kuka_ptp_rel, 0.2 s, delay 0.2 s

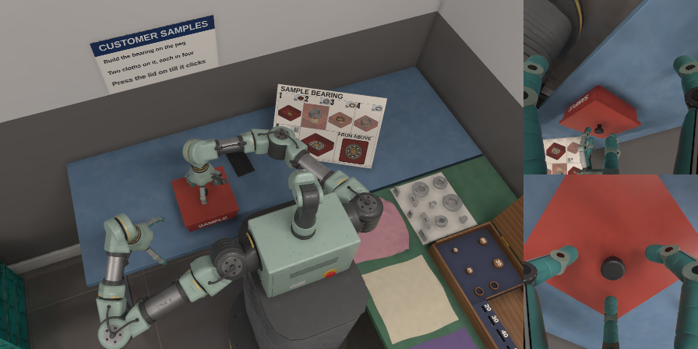R joints 88 -18 -85 69 124 -116 22, 428 202 110, -1 0 -100, -23 97 1, 83, tips 0 -49 146, 44 25 146, -42 24 147. L joints 139 111 -111 134 -124 128 59, 259 433 165, 20 -23 -95, 27 95 -17, 142, tips 0 82 147, 71 -41 147, -71 -41 147. Torso joints 314. Base. Camera -449 309 1560, 50 -19 -84, -35 -94 1

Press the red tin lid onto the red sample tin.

R: PTP_REL {A1 3.25, A2 5.00, A3 0.16, A4 7.38, A5 4.09, A6 -0.17, A7 2.86}
R: GRIP(82.2)
